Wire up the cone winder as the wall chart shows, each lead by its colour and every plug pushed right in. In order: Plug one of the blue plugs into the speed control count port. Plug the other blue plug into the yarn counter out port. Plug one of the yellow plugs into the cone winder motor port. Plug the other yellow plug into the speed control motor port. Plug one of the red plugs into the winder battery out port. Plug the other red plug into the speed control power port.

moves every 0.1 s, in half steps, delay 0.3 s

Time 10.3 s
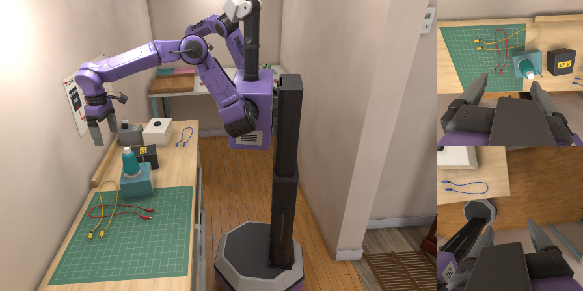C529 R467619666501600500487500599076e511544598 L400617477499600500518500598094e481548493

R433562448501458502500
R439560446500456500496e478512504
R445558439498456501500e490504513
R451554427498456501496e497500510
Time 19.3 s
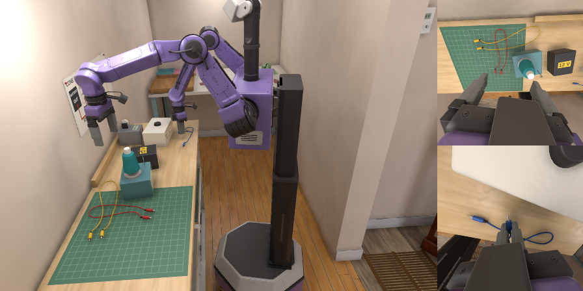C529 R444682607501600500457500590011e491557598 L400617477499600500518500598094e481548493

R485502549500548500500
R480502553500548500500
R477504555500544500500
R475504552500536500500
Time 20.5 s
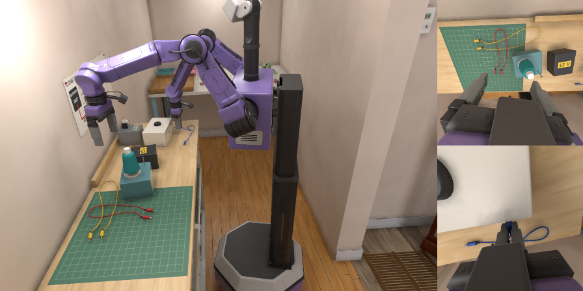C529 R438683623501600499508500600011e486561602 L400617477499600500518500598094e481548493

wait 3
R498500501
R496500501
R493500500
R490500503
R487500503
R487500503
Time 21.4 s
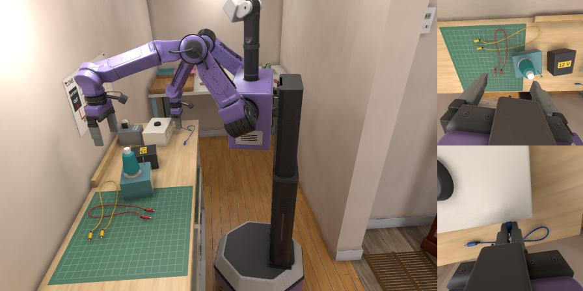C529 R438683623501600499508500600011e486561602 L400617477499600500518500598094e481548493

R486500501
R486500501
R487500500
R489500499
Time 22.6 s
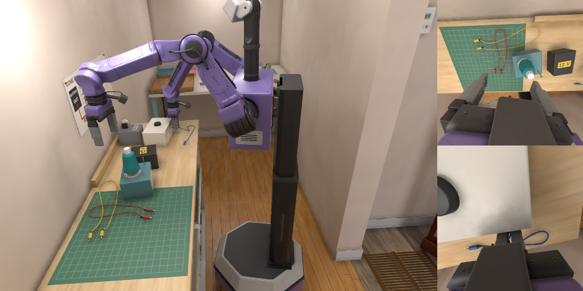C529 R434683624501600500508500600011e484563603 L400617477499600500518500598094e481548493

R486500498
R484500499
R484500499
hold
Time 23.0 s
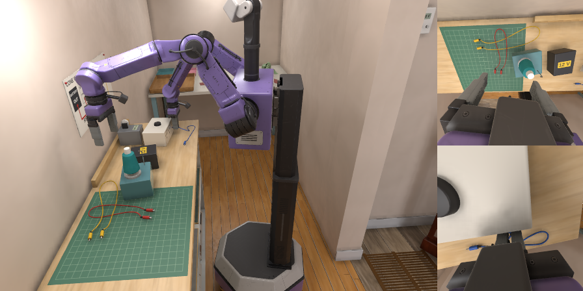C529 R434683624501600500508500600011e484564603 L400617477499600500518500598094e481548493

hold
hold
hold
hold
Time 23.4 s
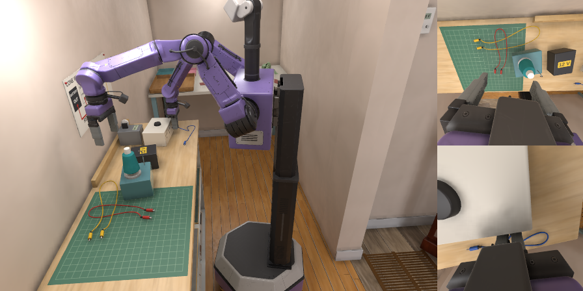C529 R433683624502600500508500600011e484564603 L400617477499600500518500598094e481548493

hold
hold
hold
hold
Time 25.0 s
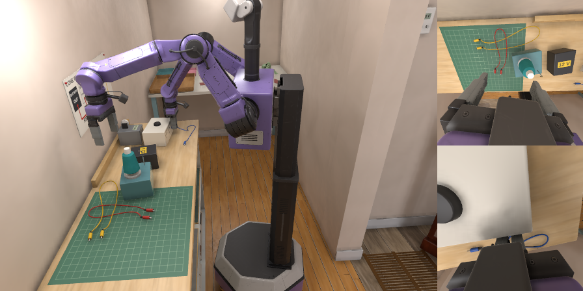C529 R432683624502600500508500600011e483565603 L400617477499600500518500598094e481548493

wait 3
R493500498
R495500496
R498500497
R499500496
R502500496
hold
hold
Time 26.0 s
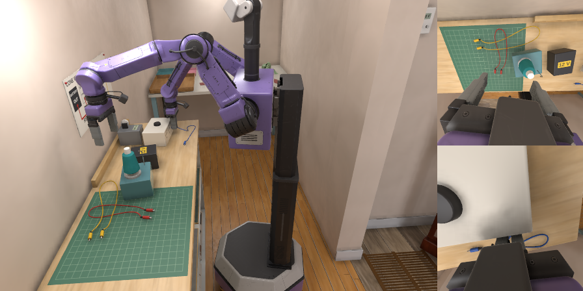C529 R432683624501600500508500600011e483565603 L400617477499600500518500598094e481548493

hold
hold
hold
hold
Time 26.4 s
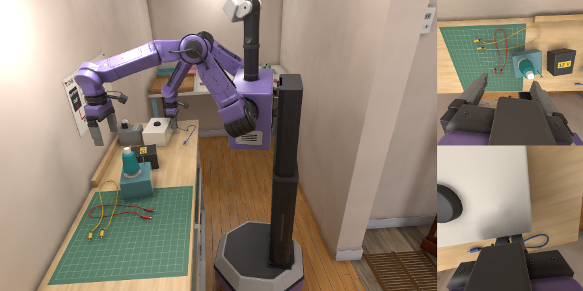C529 R432683624501600500508500600011e484564603 L400617477499600500518500598094e481548493

hold
hold
hold
R502500496500500500524
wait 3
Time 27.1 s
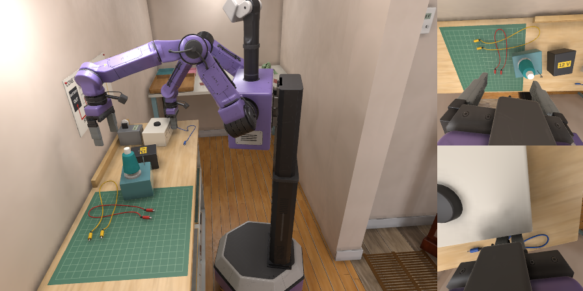C529 R432683624501600500508500600011e484564603 L400617477499600500518500598094e481548493

hold
hold
hold
hold
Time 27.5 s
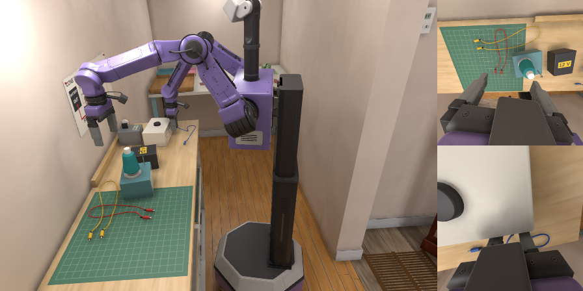C529 R432683624501600500508500600035e484564603 L400617477499600500518500598094e481548493

R504476499500500500505
R507450500500500500515e526472488
R510422500e543456487
R506406498500500500517e550450497
R485404491500498500500
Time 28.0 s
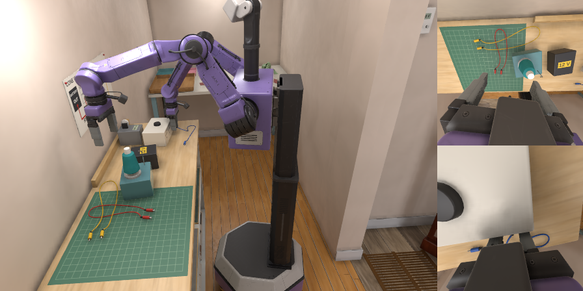C529 R432683624501600500508500600035e484564603 L400617477499600500518500598094e481548493

R458414482499494498515
R427434470499492498500
R402454461499492498505
R389474454500492500500e456544501
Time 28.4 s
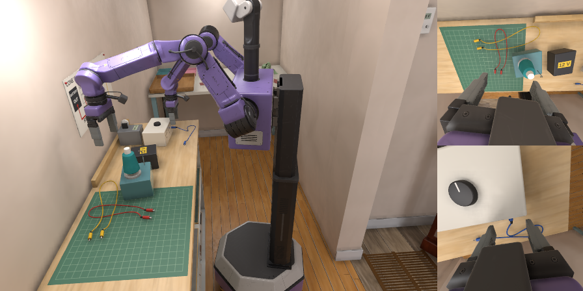C529 R433670623500600500508500600066e491557601 L400617477499600500518500598094e481548493

R385488449500492500505
R385496449500492500500
R387502448500492500500
R388510450501492502500
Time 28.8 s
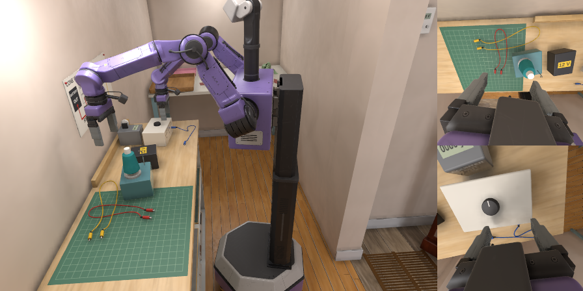C529 R421661618501600500504500600086e488559601 L400617477499600500518500598094e481548493

R393518453500492503500
R407524461500492503500
R424526470
R450520481
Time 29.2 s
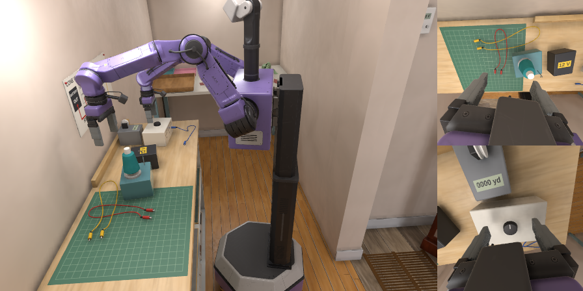C529 R404661611502600500500500600091e479571601 L400617477499600500518500598094e481548493

hold
R489506496
hold
hold
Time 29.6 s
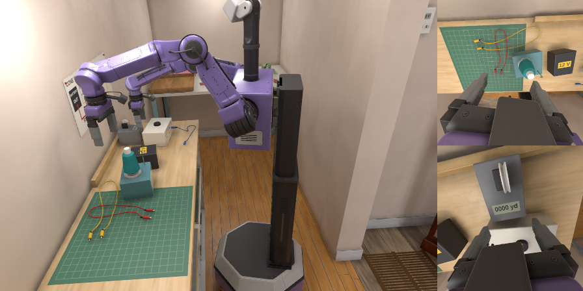C529 R391664605501600500497500600091e472585602 L400617477499600500518500598094e481548493

hold
hold
hold
hold
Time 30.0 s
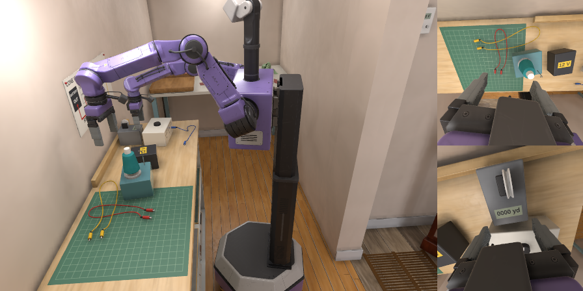C529 R390665605500600500497500600091e471587602 L400617477499600500518500598094e481548493

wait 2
R500516500
R498534501
R500562503
R500578503
R500582503
R498570501
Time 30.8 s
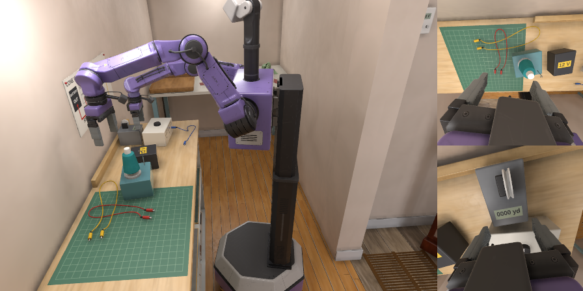C529 R390667605501600500497500600091e471588602 L400617477499600500518500598094e481548493

R497546500
R500526500
hold
hold
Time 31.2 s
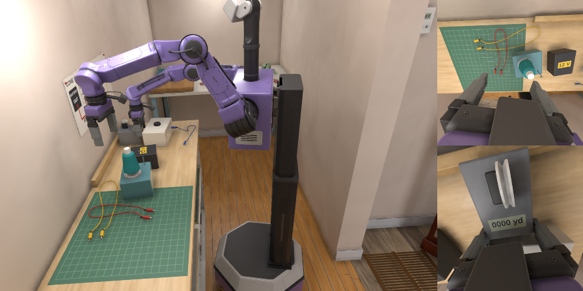C529 R389678605501600500496500600091e469595603 L400617477499600500518500598094e481548493

hold
hold
R504500499
R507500500
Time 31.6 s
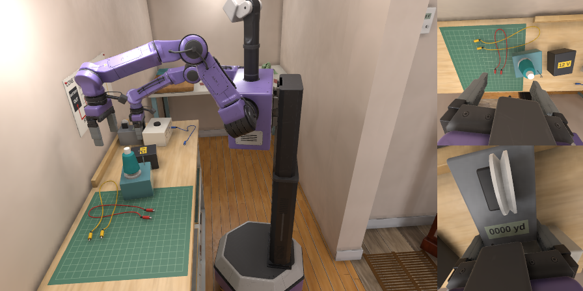C529 R389682605501600500497500600091e468597603 L400617477499600500518500598094e481548493

R514500499
R520500500
R524498502
R528500501
R531500501
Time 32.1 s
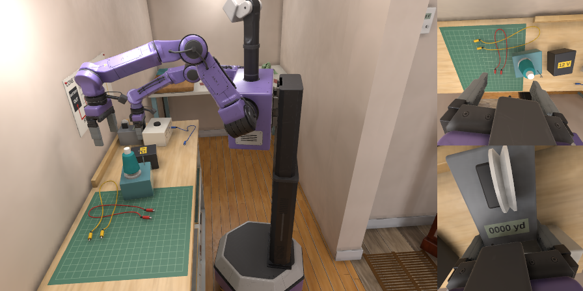C529 R390682605500600500496500600091e469595602 L400617477499600500518500598094e481548493

R534500502e508466501
R533500500e510468503
R531500501
R531500501500496500503
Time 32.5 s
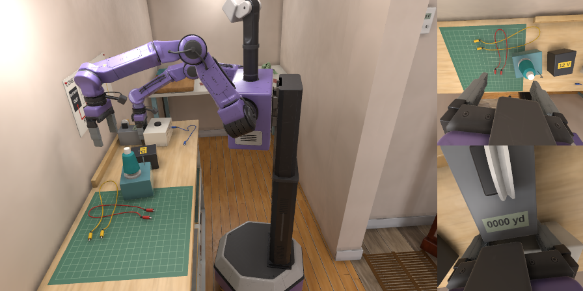C529 R393681605500600500498500600092e470590601 L399617477499600500518500598094e481548493

R531498501
R531500501
R531500501
R534502502
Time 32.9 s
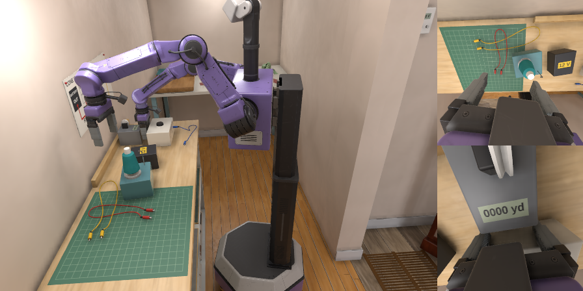C529 R397682605500600500497500600091e472586601 L400617477499600500518500598094e481548493

R530498500e509476505
R527500499e509478511
R523500500e507482512
Re505488509
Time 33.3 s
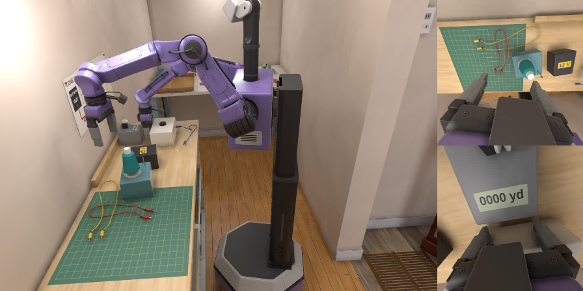C529 R401682605500600500496500600094e473582601 L400617477499600500518500598094e481548493

hold
R510500500499502498500
hold
hold
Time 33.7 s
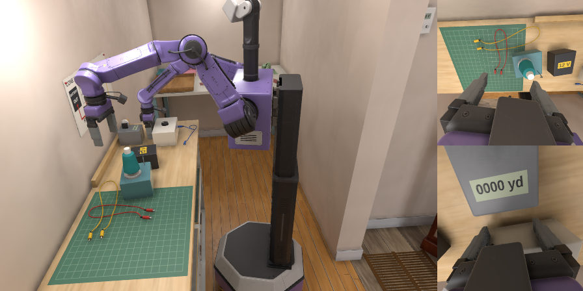C529 R404682605500600500495500600094e474579602 L399617477499600500518500598094e481548493

hold
hold
hold
hold
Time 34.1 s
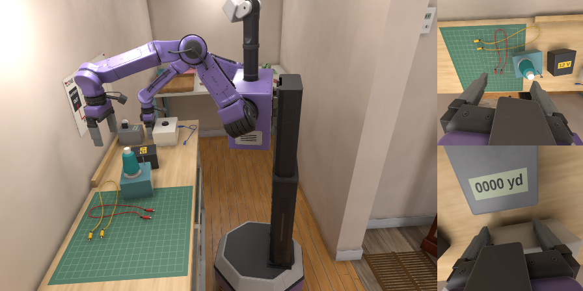C529 R404681605501600500495500600094e474579603 L400617477499600500518500598094e481548493

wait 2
R497488500
R487470500500500500492
R486440498500498500500
R492414496500494500492
R504412495500488500500
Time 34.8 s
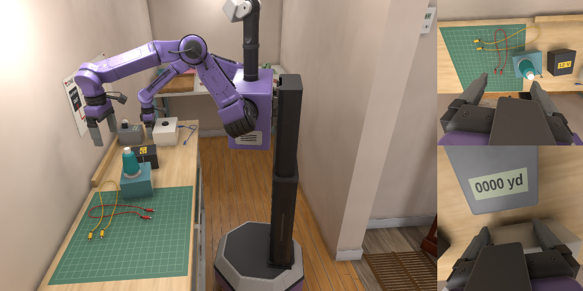C529 R404681605501600500496500600094e474579603 L400617477499600500518500598094e481548493

R514422495500480500494
R525442493500468500500
R535458490500458500493
R545470486500452500500
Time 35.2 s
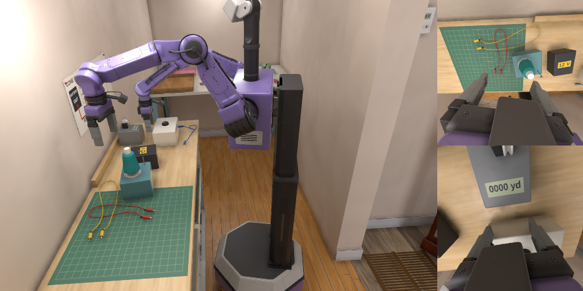C529 R403670605501600500492500600071e476575603 L400617477499600500518500598094e481548493

R552478483500450500494
R560482479499448498500
R565486480499448498493
R568488480499448498500
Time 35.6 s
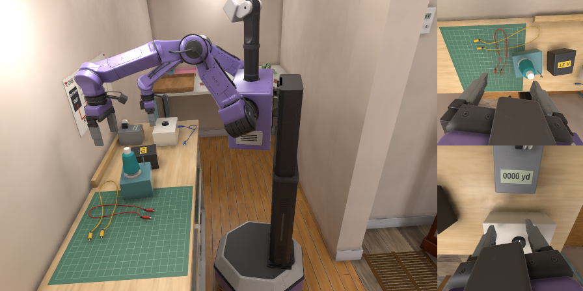C529 R408663603500600500472500596058e481567604 L400617477499600500518500598094e481548493

R568492480500448500496
R567494482500448500500
R564498481500448500496
R564500481502446499500
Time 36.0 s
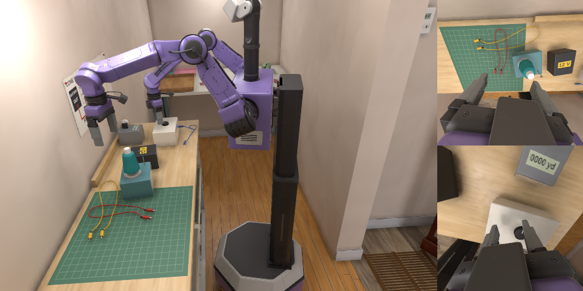C529 R418661600500600500447500585047e487560605 L400617477499600500518500598094e481548493

R565504483500446497496
R565508483500448497500
R565510483499448498497
R565514483500448500500
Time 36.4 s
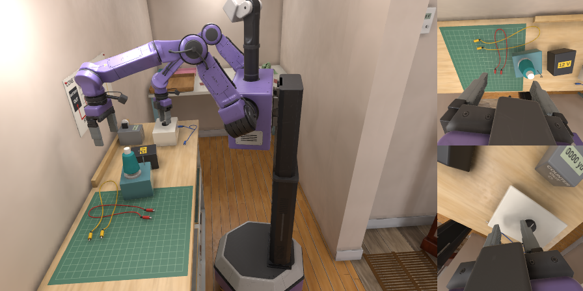C529 R427661597500600500426500567039e493555607 L400617477499600500518500598094e481548493

R563516484500448500496
R557518486500448500500
R551520488500448500500
R543526490500450500500
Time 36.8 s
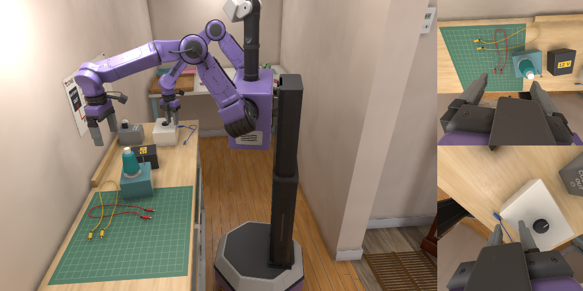C529 R437662595500600501410500544032e498551610 L400617477499600500518500598094e481548493

R537536492500454500500
R529556495499460498500
R523576497499466498497
R517584499499474498500
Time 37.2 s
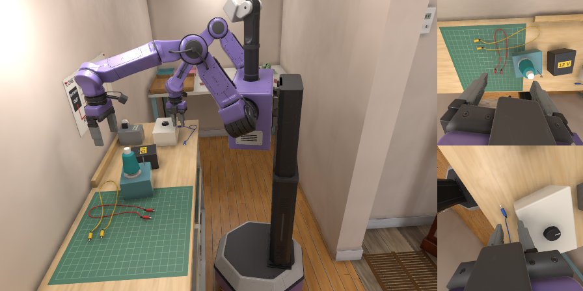C529 R445665593500600501402500519032e500550613 L400617477499600500518500598094e481548493

R512578499500480500500
R507556500
R504532499501492502500
hold
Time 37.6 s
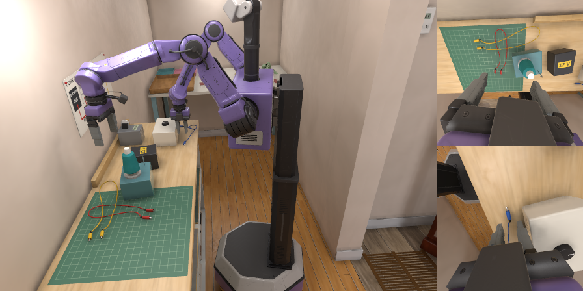C529 R449676593501600500400501501029e496553614 L400617477499600500518500598094e481548493

hold
R500500500500500500500
hold
hold
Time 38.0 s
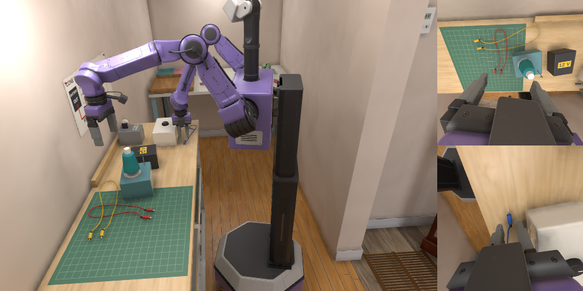C529 R449681593500600501400500497029e492556613 L400617477499600500518500598094e481548493

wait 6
R501510502
R501520502500502500500
R502536503500504500500
R501546502500506500500
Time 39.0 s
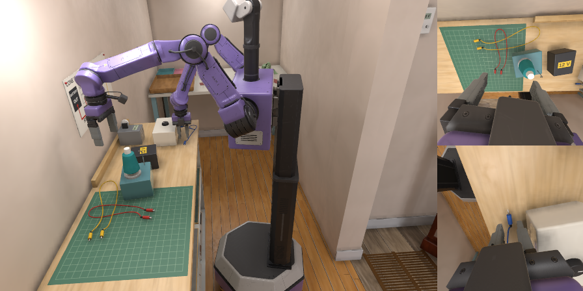C529 R449681593500600501400500497029e492556613 L400617477499600500518500598094e481548493

R501548502
R501542502500504500500
R501528502
R501516502
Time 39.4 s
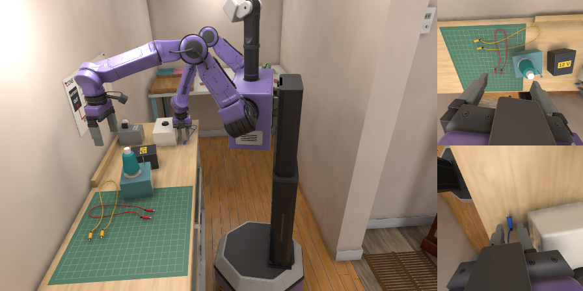C529 R449687593500600501400500499029e489559612 L400617477499600500518500598094e481548493

hold
hold
hold
R501502502500500500471
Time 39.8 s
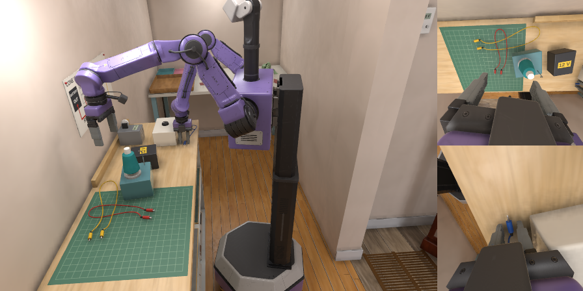C529 R449691593500600501400500500029e486562610 L400617477499600500518500598094e481548493

hold
hold
hold
hold
hold
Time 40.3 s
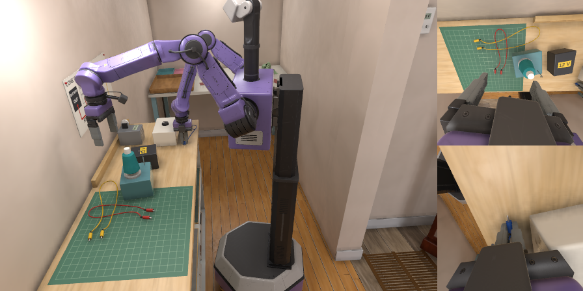C529 R449691593500600501400500500010e486562610 L400617477499600500518500598094e481548493

R503488500500504500500
R507474502500508500500
R516466511500520500500
R528466524500532500500
R542472541500544500500
R555478559499550498500
R562484574499552498500
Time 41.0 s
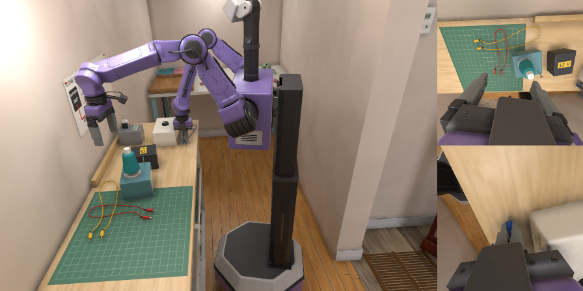C529 R450688594500600501400500504010e488560610 L400617477499600500518500598094e481548493

R563488583499552498500
R559490586502550499500
R553488585502550499500
R542488581502550499500
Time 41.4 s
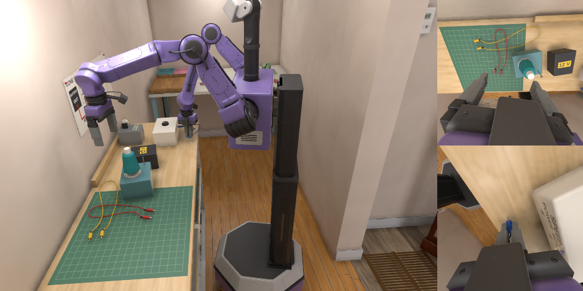C529 R457685601500600500404500527010e494554613 L400617477499600500518500598094e481548493

R533486576502552499500
R524488575500552500500
R519488574500552500500
R514488575500552500500
